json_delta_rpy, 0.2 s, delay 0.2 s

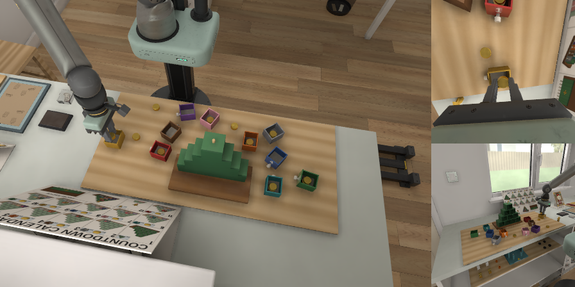R 507 -30 67, 12 0 -99, 99 1 12, 24. Base. Camera 855 366 819, -45 -7 -89, -18 98 2

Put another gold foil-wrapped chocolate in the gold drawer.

{"arm": {"position": {"x": -3.1, "y": 0.1, "z": -3.9}, "grip": 0.17}}
